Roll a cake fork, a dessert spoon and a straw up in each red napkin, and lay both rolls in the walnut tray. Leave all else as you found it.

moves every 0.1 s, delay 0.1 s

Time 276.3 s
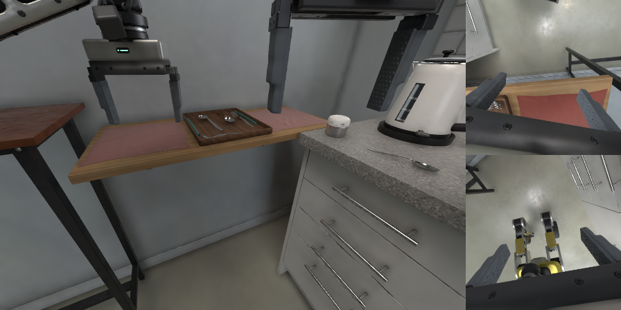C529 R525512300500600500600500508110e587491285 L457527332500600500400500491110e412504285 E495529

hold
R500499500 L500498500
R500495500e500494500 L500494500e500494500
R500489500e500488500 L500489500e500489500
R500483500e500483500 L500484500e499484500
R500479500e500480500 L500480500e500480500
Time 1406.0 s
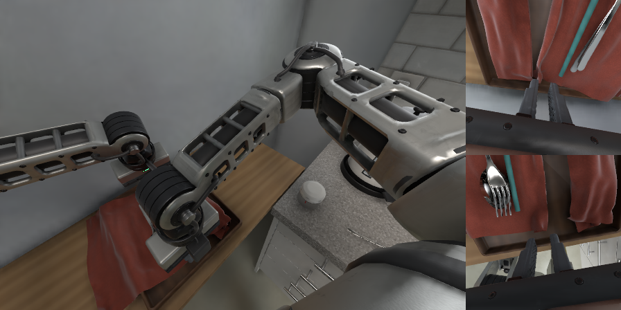C545 R479602280500600500570500571022e531529326 L442600324482596522422500437017e396540266 E478545

R498503503500504499500 L500503502501499499500
R498504504500505500500 L500503502501498499503
R497505504500506500500 L500504502501498499500
R496505505500507500500 L501505502501498499494
R496505505500507500500 L500505502501498499500
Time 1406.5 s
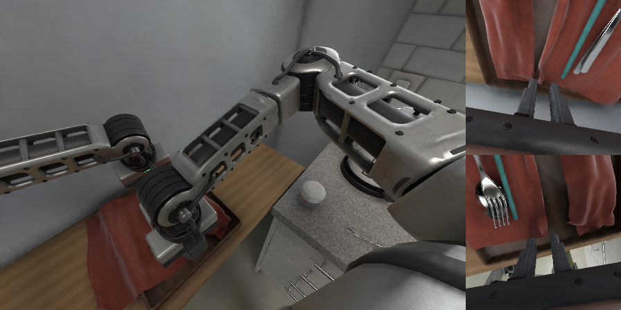C545 R477605282500600500577500564022e531530326 L442602325483596523424502435018e396541266 E478545

R497505505500507500500 L500505502501498499500
R497505504500506500500 L499505502501498499500
R497504504500505500500 L499505502501499499500
R498503503500504500500 L500504502501499499500
R499501502500503500500
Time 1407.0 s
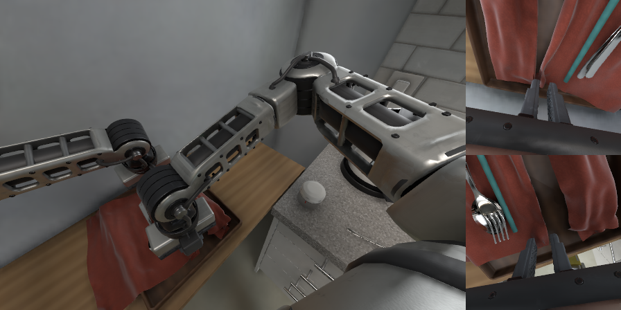C545 R476607284501600500583500555022e531532326 L441605326484596525426505433014e396543266 E478545

R500500501
hold
L500500500
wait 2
R500501500 L500501500
L500502500
R501503499 L500504500
R501504499500501501500 L500505500
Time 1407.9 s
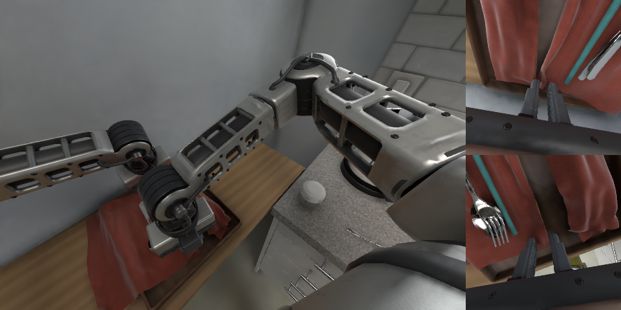C545 R476607284500600500584500554022e531532326 L442606326484595525426505433014e396543266 E478545

R500505499 L500506500501499500500
R500505499 L500506499
R500504499 L500505499
R500503500 L499503500
L500502500
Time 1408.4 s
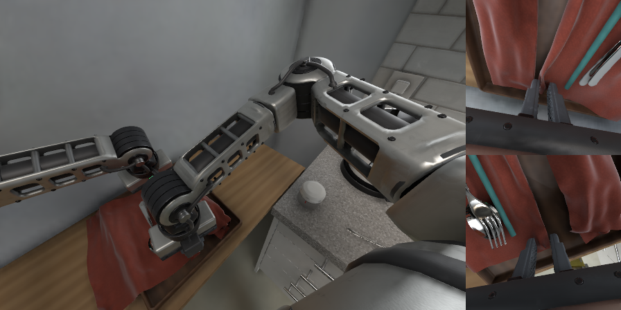C545 R476610284500600500584500554022e531534326 L442608326483595526427506432014e397544266 E478545

hold
hold
L500499500500500500495
hold
hold
L499500500500500500504
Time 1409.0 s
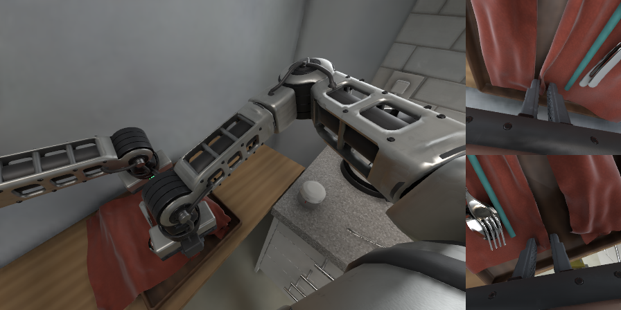C545 R476610284500600500584500554022e531534326 L442609326483595525427505432014e397544266 E478545

L499500500500500500490
hold
L500500499
hold
hold
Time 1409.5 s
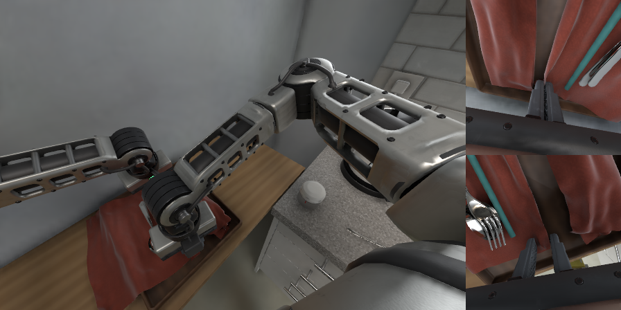C545 R476610284500600500584500554022e531534326 L441608326484595525427506432002e396544265 E478545

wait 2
R500501499
R500502499
R500503500
R500503500
R500503500500500500497
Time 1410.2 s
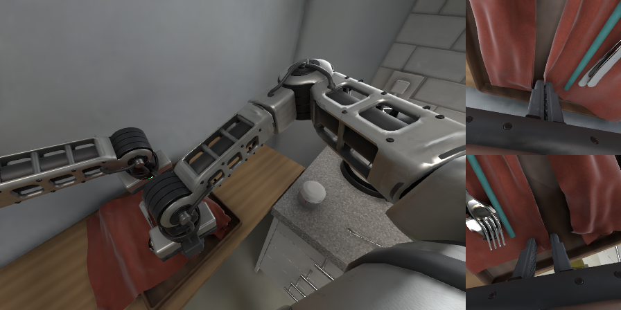C545 R476611284500600500584500554022e531534326 L441609326483595525427505432002e396544265 E478545

R500504500500500500494
R501503501
R502503501500500500497
R503503502
R503503502501500499497
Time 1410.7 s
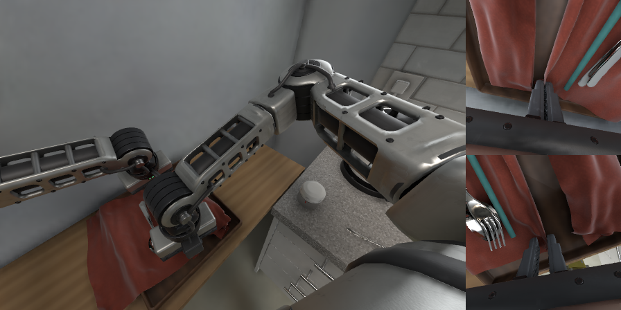C545 R476611284499600500584501554014e531534326 L441609326483595525427506432002e396544266 E478545

R503503502
R503503501500500499497
R503503502
R503503501500500500497
R503503501
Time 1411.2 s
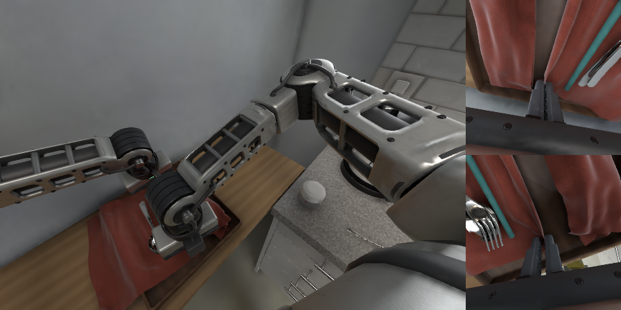C545 R477611285499600500584501554003e532534326 L441609326483595525427506432002e396544266 E478545

R502503501500500499504
R503503502
R503503502500500499495
hold
R503503501
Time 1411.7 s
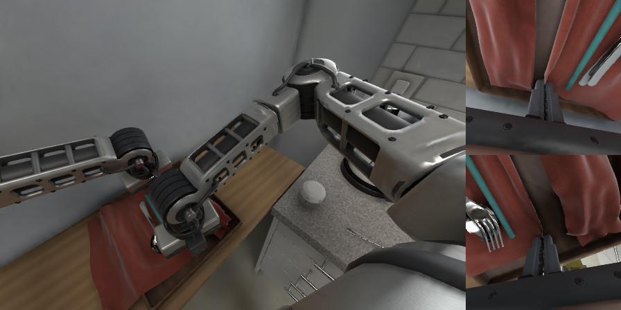C545 R477611285499600499584501554002e533534327 L441608326483595526427506432002e396544266 E478545

hold
R502503501
hold
hold
hold
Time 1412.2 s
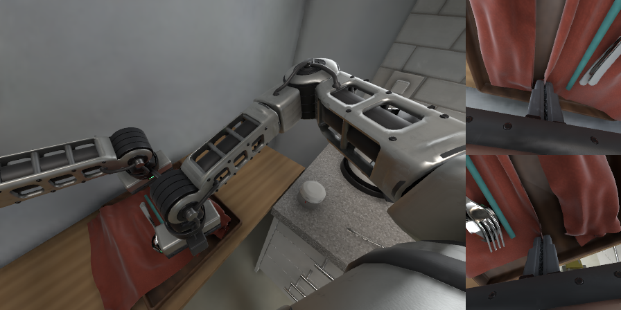C545 R478611285499600499584501554002e533534327 L441609326483595525427506432002e396544266 E478545

hold
hold
R501501501501500499500 L499498500
R501498500 L499496500
R500494499502499498500 L499494499
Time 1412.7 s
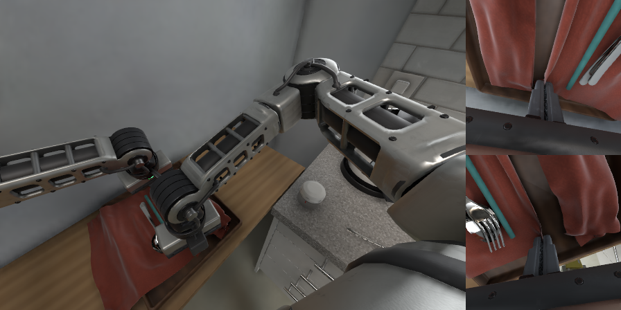C545 R478611285500600500584500554002e533534327 L441608326483595526427506432002e396544265 E478545

R499490498502498498500 L498493498500500499500
R498489497502497497500 L498492498501501499500
R497489496502497497500 L498492498502501498500
R496490496503497497500 L497491497502500498500
R496491496504497496500 L496491495503500497500
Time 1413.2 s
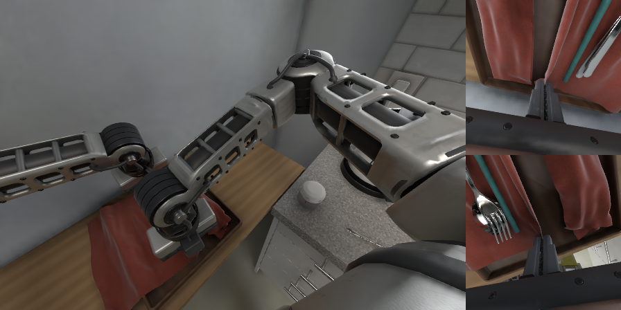C545 R477605284504600504582494557002e527530325 L440604325486595527427508433002e393542263 E478545

R496493495503498496500 L495492494503500497500
R496494496503498497500 L495494494503500497500
R496495496503497497500 L495495495503500497500
R496496496503497496500 L494497495503500497500
R495497495503497496500 L495498495503500497500
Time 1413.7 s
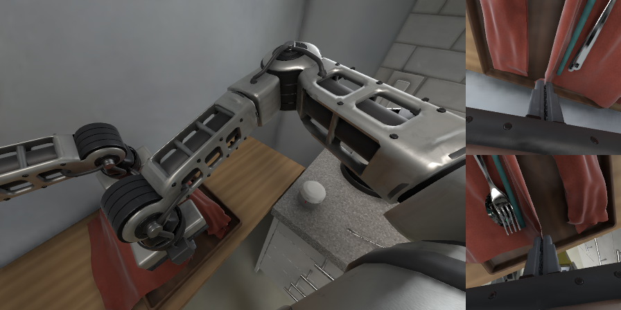C545 R475602281510599511578485561002e519527322 L437600322491594533427516433002e387541256 E478545

R494497495503497496500 L496499496503500497500
R495498496503497496500 L495500497503500497500
R496499496503498496500 L495501497503500497500
R496499496503498497500 L495500496502500497500
R495499496503498497500 L495500495502500498500
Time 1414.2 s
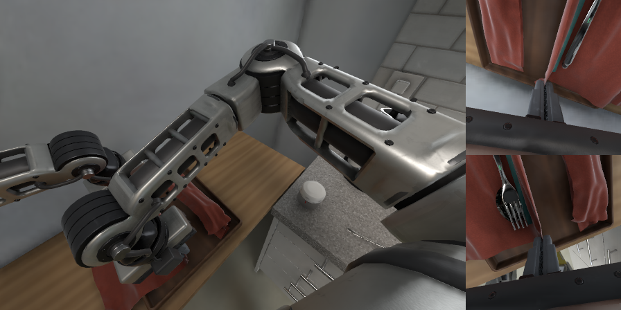C545 R472601279517597517574476563002e511526318 L435600320496592538428524434002e383542250 E478545

R496499496502498498500 L496500496502500498500
R498499497501498498500 L497501498
hold
R500500500500500500500
hold
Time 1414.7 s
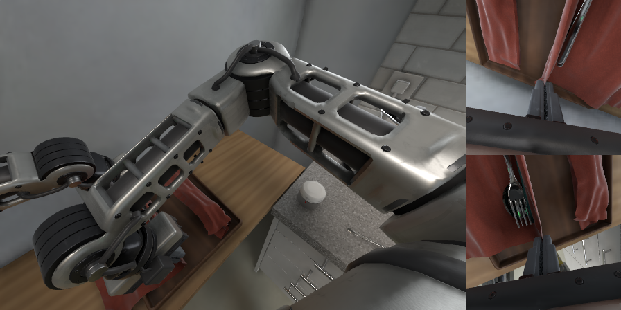C545 R471600278520596520571472565002e508526316 L433600318498592540429527435002e382542247 E478545

hold
hold
R499500499500500499500 L499500499501500499500
R498501497501500499500 L499500498502500499500
R496502495502500498500 L498501497502500498500
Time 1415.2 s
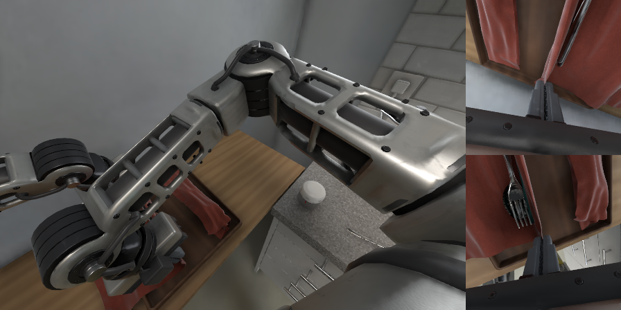C545 R470600277520596521571471564002e507526315 L433600318499591541429528435002e381543246 E478545

R495502495502500498500 L497502496502500498500
R494502494502500497500 L496502495503500498500
R493502494503500497500 L496503495503500497500
R493503494503499497500 L495504495503500497500
R494503494503499497500 L494504495504500497500
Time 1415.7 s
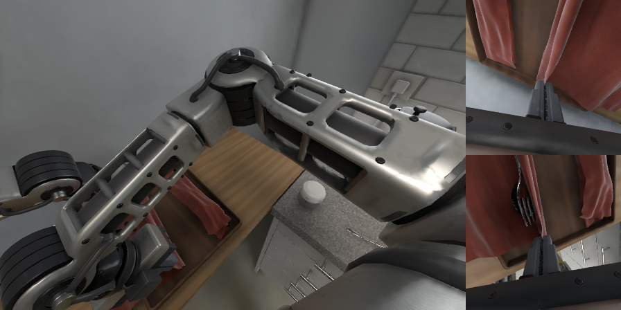C545 R467602274525593525569464563002e500527310 L431601315503589546431535437002e378544240 E478545

R495504494503500497500 L494505494504500497500
R496504495503500498500 L495505494503500496500
R496504496503500498500 L496505495503500497500
R496505497502500498500 L497505497503500498500
R497504498501500498500 L497505498502500498500
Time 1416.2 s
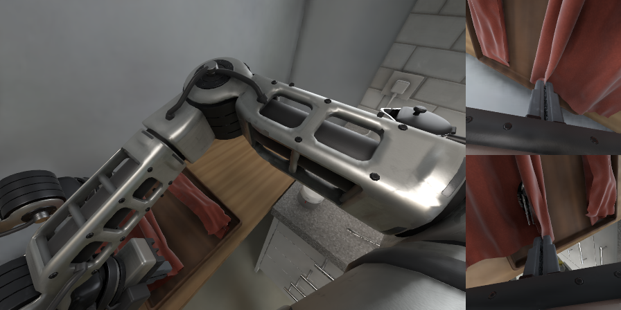C545 R464604271529591530567458561002e494529304 L428604313508586551433542439002e376545232 E478545

R498502499501500499500 L498504499501500498500
R499501499501500499500
hold
hold
hold
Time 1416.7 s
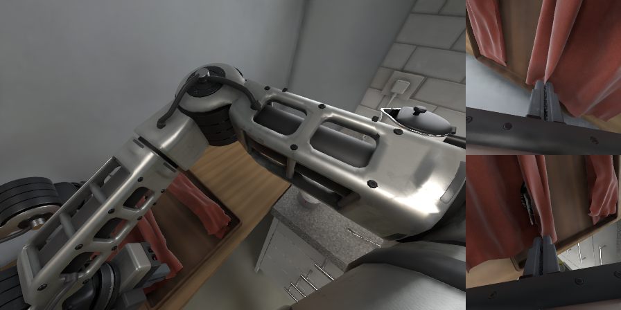C545 R464605271531590531566456561002e493529303 L428605312509585552434544440002e376546230 E478545

R500501500 L500500499
L499501499
R500502499 L498502499
R499503497501500499500e499512498 L498503498501500499500e501500499
R498503497e499520498 L498504497e499501495
